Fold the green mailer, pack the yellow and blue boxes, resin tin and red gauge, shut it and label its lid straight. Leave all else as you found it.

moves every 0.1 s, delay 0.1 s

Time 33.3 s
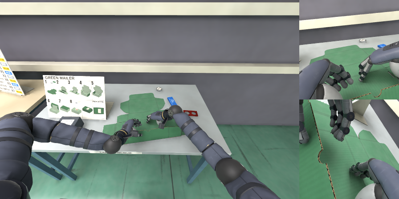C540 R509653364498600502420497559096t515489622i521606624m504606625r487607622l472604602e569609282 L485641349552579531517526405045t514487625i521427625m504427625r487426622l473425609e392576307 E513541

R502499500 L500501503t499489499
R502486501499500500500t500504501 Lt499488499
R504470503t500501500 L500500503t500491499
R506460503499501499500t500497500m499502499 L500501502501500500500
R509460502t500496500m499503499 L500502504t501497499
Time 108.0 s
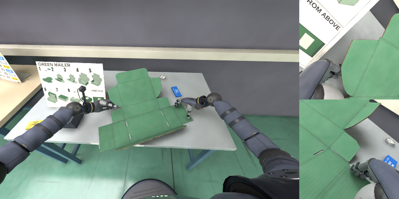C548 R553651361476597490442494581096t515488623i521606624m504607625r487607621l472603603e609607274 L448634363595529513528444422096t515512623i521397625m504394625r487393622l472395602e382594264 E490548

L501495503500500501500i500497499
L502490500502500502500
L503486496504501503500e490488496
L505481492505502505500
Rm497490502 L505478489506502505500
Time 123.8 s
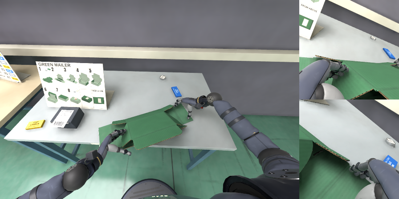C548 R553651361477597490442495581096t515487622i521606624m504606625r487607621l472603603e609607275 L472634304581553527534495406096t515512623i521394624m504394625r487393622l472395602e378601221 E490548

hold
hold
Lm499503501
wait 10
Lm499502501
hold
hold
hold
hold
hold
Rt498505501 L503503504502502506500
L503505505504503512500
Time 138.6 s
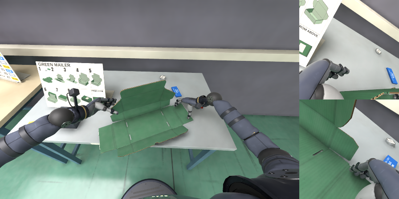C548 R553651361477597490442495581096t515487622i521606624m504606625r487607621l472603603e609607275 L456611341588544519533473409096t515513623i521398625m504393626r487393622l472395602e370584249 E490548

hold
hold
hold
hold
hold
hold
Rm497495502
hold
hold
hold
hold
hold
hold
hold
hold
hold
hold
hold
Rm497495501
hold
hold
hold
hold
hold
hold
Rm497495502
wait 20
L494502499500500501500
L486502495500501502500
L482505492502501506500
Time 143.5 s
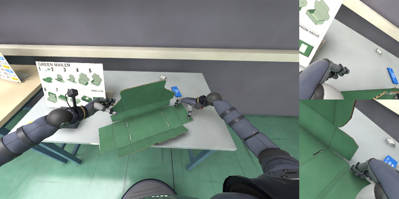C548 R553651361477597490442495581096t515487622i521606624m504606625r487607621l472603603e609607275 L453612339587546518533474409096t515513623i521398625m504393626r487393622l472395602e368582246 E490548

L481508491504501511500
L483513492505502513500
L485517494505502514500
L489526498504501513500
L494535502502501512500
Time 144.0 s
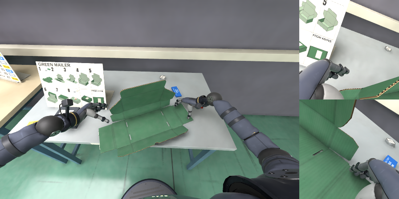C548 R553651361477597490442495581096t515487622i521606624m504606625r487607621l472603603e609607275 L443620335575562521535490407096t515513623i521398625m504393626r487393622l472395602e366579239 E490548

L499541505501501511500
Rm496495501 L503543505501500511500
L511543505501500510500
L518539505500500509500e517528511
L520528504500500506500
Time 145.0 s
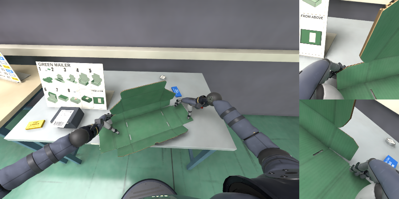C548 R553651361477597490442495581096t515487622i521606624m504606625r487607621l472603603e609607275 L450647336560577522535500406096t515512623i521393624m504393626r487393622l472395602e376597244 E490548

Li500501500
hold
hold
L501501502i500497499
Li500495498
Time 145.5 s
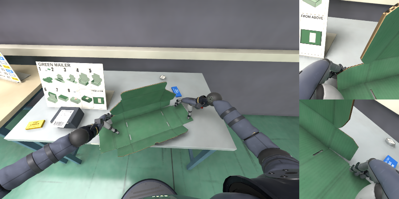C548 R553651361477597490442495581096t515487622i521606624m504606625r487607621l472603603e609607275 L450647336560577522535500406096t515513623i521397625m504393626r487393622l472395602e376597244 E490548

L501501502
Li500497499
hold
hold
Li501500500
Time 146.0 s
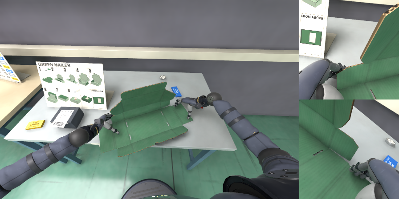C548 R553651361477597490442495581096t515487622i521606624m504606625r487607621l472603603e609607275 L450646335560577522535500406096t515513623i521393624m504393626r487393622l472395602e376597244 E490548

Li500501500
hold
L501501497
L501501488
L503502482500499501500
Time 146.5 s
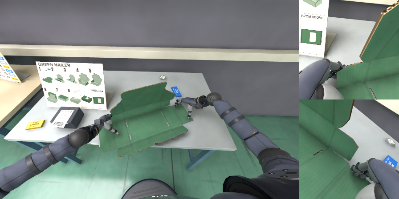C548 R553651361477597490442495581096t515487622i521606624m504606625r487607621l472603603e609607275 L450646333560577522535500406096t515513623i521394624m504393626r487393622l472395602e375597241 E490548

L506502481499497501500
L510502483499495500500
L515501485500494500500
L520501488500493500500
L523501491500492500500
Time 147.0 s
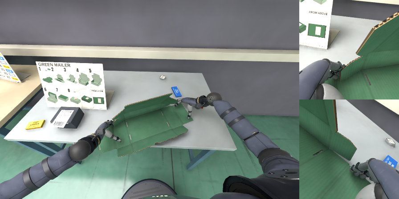C548 R553651361477597490442495581096t515487622i521606624m504606625r487607621l472603603e609607275 L456646323557577528543500410096t515513623i520393623m504393626r487393622l472395602e379603235 E490548

L526502494500491500500e522526501
L527502497500490500500i501503501
L528502501499489500500i501504501
L529501506499487500500i501506502
L529502510500486500500i501507502
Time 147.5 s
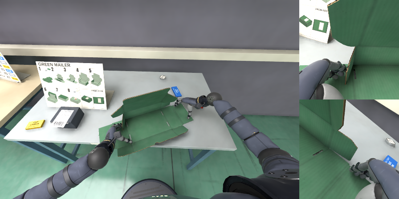C548 R553651361477597490442495581096t515487622i521606624m504606625r487607621l472603603e609607275 L469646321551577539561500421096t515513623i521395624m504393626r487393622l472395602e395618236 E490548

L527502514500486501500i501507502e545525515
L525502517499487501500i500507502
L524501519499487500500
L522501521500487500500i500505501
Rm498496502 L519501522500488501500i500505501
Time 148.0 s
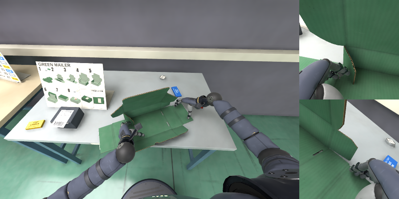C548 R553651361477597490442495581096t515487622i521606624m504606625r487607621l472603603e609607275 L482647331538577552581500441096t515513623i521404626m504393626r487393622l472395602e419629244 E490548

L515501522500490500500
L510501522500491500500i500503501
L506501517499494500500e516499514
L503502509499498500500i501499500
Li501497499
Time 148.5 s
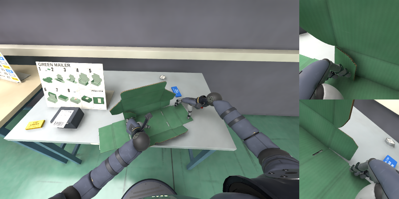C548 R553651361477597490442494581096t515487622i521606624m505606626r487607621l472603603e609607275 L486646338532577556587500451096t515513623i521407627m504393626r487393622l472395602e431630251 E490548

Rm497496501 Li501495499
Li500496499
hold
Rm496495501 Li500498499
Li500497499
hold
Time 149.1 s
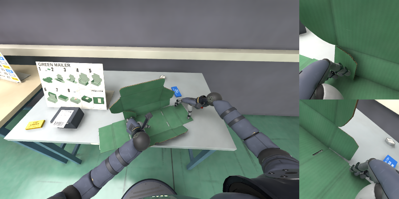C548 R553651361477597490442495581096t515487622i521606624m504607625r487607621l472603603e609607275 L486647338532577556587500450096t515513623i521403626m504393626r487393622l472395602e431630251 E490548

Rt499505501
Li499500500
Li499501500
hold
Li500502501
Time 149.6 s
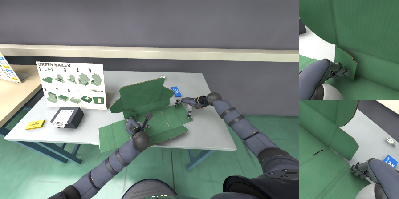C548 R553651361477597490442495581096t515487622i521606624m504607625r487607621l472603603e609607275 L486647338532577556587500450096t515513623i520402626m504393626r487393622l472395602e431630251 E490548

hold
Li501502501
Li501503500
Li501501500
Rm497495502 Li500501500
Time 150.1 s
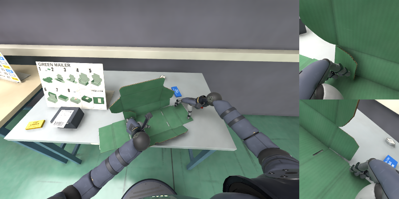C548 R553651361477597490442495581096t515487622i521606624m504606625r487607621l472603603e609607275 L486647338532577556587500450096t515513623i521406627m504393626r487393622l472395602e431630251 E490548

Li500501501
hold
Li500499500
Li500497499
Li500495498
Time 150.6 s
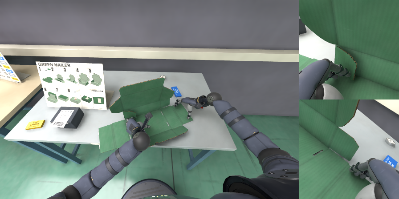C548 R553651361477597490442495581096t515487622i521606624m504606625r487607621l472603603e609607275 L486647338532577556587500450096t515513623i521406627m504393626r487393622l472395602e431630251 E490548

Li501495498
Rt499505501 Li501495499
hold
Li500499500
Li500502500
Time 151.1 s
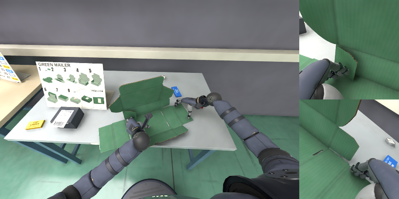C548 R553651361477597490442495581096t515487622i521606624m504606625r487607621l472603603e609607275 L486647338532577556587500450096t515513623i521400626m504393626r487393622l472395602e431630251 E490548

hold
hold
Rt498505501
Li500501501
Li500502501
Li500503501
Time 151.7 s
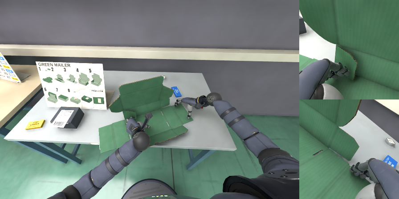C548 R553651361477597490442495581096t515487622i521606624m504606625r487607621l472603603e609607275 L486646338532577556587500450096t515513623i521403626m504393626r487393622l472395602e431630251 E490548

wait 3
Li500499500
hold
Li500498499
Li500497499
hold
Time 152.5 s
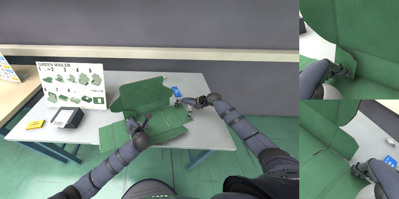C548 R553651361477597490442495581096t515487622i521606624m504606625r487607621l472603603e609607275 L486647338532577556587500450096t515513623i521404626m504393626r487393622l472395602e431630251 E490548

Li500499500
hold
Li500499500
hold
Li500498499
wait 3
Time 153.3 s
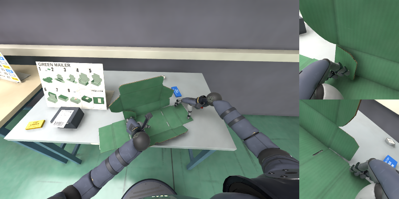C548 R553651361477597490442495581096t515487622i521606624m504606625r487607621l472603603e609607275 L486647338532577556587500450096t515513623i520401626m504393626r487393622l472395602e431630251 E490548

Rm498495501
Li500500501
Li500501500
Li500502500
hold
L500500499499501501500t500493502i500506501m500507500r500507500l500505503
L497498492498504502500t500488502i501511500m500512500r500512500l500509505
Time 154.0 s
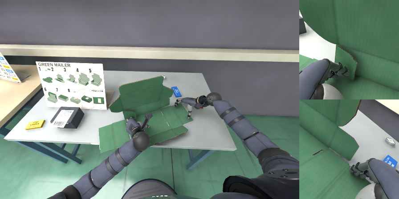C548 R553651361477597490442495581096t515487622i521606624m504606625r487607621l472603603e609607275 L486646337532577555587500450096t515511623i520404626m504395626r487395622l472396603e431630251 E490548

L494496484496507503500i501509499m500511499r500511499l500509505
L491492477494510504500t500489500i501506499m500511500r500511499l500510504
Rm497495502 L491488474493512506500t500491499m500511500r500511500l500510503e477496494
L494486477493512508500t500491499m500505500r500506500e481495501
L498484482493512508500t500497500m500505500r500504500e488495507
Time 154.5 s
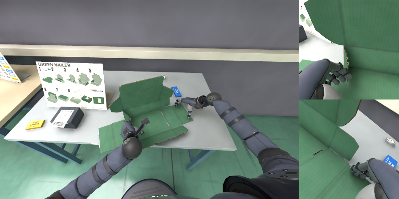C548 R553651361477597490442495581096t515487622i521606624m504606625r487607621l472603603e609607275 L481641324533585541576503435064t515493624i521415626m504413625r487413621l472413609e421629248 E490548

L502485485493512509500t500498500i500502500m500501500
L506488488495512509500t500494500i499505500m500503500
L512494491497512510500t500498500i499500500m500501500
L517498493498513510500t500501500
L520500495498513510500i500498500
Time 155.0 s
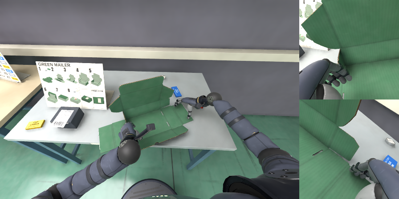C548 R553651361477597490442495581096t515487622i521606624m504606625r487607621l472603603e609607275 L485635316525593528558509419059t515490624i521416626m504415625r487415621l472413609e420627253 E490548

L520500495498512510500
L520500494498512510500e510496516
L521500494498512510500
L521501494499512510500
L520503494499512510500
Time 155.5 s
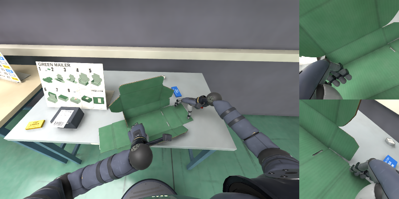C548 R553651361477597490442495581096t515487622i521606624m504606625r487607621l472603603e609607275 L495635311512597522535516408060t515491624i521416626m504415625r487415621l472413609e426625261 E490548

L518508493500512511500
L515514493501511511500
L512519493502510510500
L509523495502509508500e497499502
L505523500501507504500
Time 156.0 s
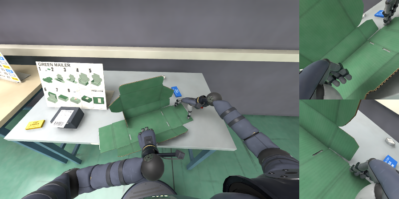C548 R553651361477597490442495581096t515487622i521606624m504606625r487607621l472603603e609607275 L502643306498597524512524404060t515491624i521416626m504415625r487415621l472413609e429625264 E490548

L502518504500504501500
L501510503
hold
hold
Rm497495502
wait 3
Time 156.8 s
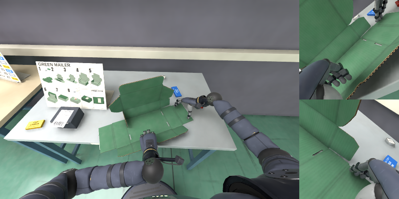C548 R553651361477597490442494581096t515487622i521606624m504606625r487607621l472603603e609607275 L502647307498597524509524403060t515491624i521416626m504415625r487415621l472413609e427625263 E490548

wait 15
Rm497496501
L500499505
L498494510
L496488514
L495485517
L495485520
L494487522498500500500t500499500
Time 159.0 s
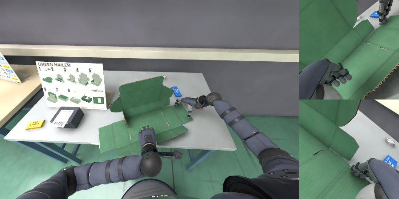C548 R553651361477597490442495581096t515487622i521606624m504607625r487607621l472603603e609607275 L500641312498597524509524403061t515492624i521416626m504415625r487415621l472413609e426623267 E490548

L493490523497500500500e495491513
L492493525496500500500
L492496526495500500500t500498500
L493499525494500500500t500497500
Rm498495501 L493502525494500500500
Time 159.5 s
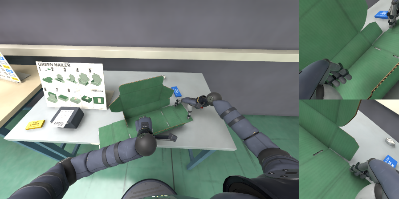C548 R553651361477597490442495581096t515487622i521606624m503607625r487607621l472603603e609607275 L496637325498599516509516402063t515493624i521416626m504415625r487415621l472413609e425618273 E490548

L493505523493500499500t500495500
Rm499495502 L494507522493500499500
L494509521493500499500t500494500e498494508
L495511519494500500500e498494507
Rt497505500 L496513517495500500500t500493501
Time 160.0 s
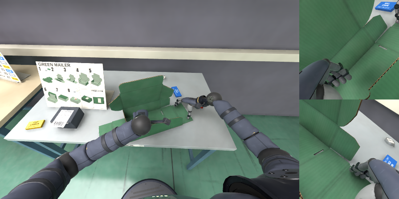C548 R553651361477597490443495582096t516488622i521606624m503607625r487607621l472603603e609607275 L492639333499600504509504400062t515493624i521416626m504415625r487415621l472413609e424615277 E490548

L497513514496500500500
L498511511
Rm500494502 L498509508
Rm500493502 Lt501494500
hold
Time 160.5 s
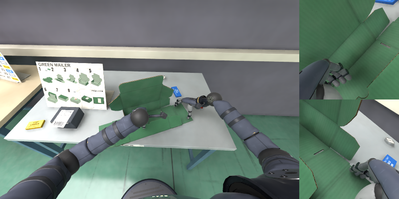C548 R553651361477597490443495582096t516488622i521606624m503608625r487607621l472603603e609607275 L491643338500600500509500400062t514493625i521416626m504415625r487415621l472413609e424615278 E490548

Lt501492500
Rm500492502 Lt501492499
Lt501491499
hold
Rm500491502
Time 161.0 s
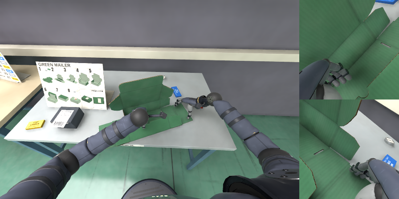C548 R553651362477597490443495582096t517488622i521606624m504608625r487607621l472603603e609607275 L491643338499600499509499400061t515491624i521416626m504415625r487415621l472413609e424615278 E490548

L500505503t501492500
hold
hold
Rt496504501m500490501
Lt502492501
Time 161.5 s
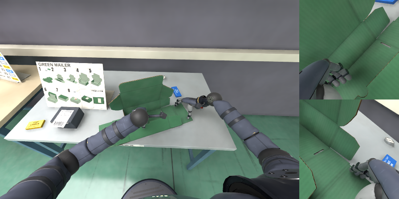C548 R553651362477597490443495582096t517488622i521606624m504608625r487607621l472603603e609607275 L491643338499600500509500400060t514491624i521416626m504415625r487415621l472413609e424615277 E490548

hold
hold
hold
Rm501491502
hold
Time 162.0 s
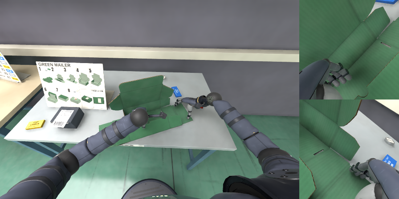C548 R553651362477597490443495582096t516487622i521606624m504607625r487607621l472603603e609607275 L491643338499600499509499400060t515491625i521416626m504415625r487415621l472413609e424615277 E490548

hold
Rm501490503
Lt502493500
hold
hold
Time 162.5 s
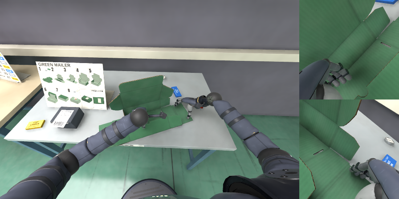C548 R553651362477597490443495582096t517488622i521606624m504607625r487607621l472603603e609607275 L491643338499600499509500400060t515491625i521416626m504415625r487415621l472413609e424615277 E490548

hold
Rt495505500 Lt502493499
hold
hold
hold
hold
Rm500489502 Lt502493500
hold
hold
Rt496505501 Lt502493501
hold
Rm501488502 Lt502494501
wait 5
Lt502494500
Rt495505501
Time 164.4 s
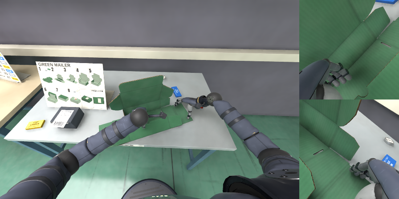C548 R553651362477597490443494582096t517487622i521606624m504606625r487607621l472603603e609607275 L491643338499600499509500400060t515491624i521416626m504415625r487415621l472413609e424615277 E490548

hold
hold
Lt502494499
hold
Rm500489502
hold
hold
hold
hold
Lt501494501
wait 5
Rm500488501
hold
hold
hold
Rm501489502
hold
hold
hold
Rm500489503 Lt502493500
hold
hold
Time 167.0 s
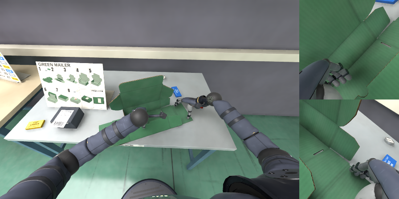C548 R553651362476597490443494582096t516487622i521606624m504606625r487607621l472603603e609607275 L491643338499600500509500400060t515491625i521416626m504415625r487415621l472413609e424615277 E490548

Rt496505500
Rm500490502
hold
Rt496505501
Lt502494500
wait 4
L502499498503501500500
L504493492506502500500
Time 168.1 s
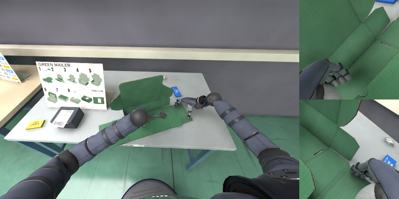C548 R553651362476597490443494582096t517487622i521606624m504606625r487607621l472603603e609607275 L491642337500600501508501400059t515490625i521416626m504415625r487415621l472413609e423615277 E490548

L507489484510501501500
L508488478514501501500t501496499
L505490474515502501500t500498499
L499493472515503501500t500500499e484505485
Rm500491502 L491495473514504501500t499501500e475502483
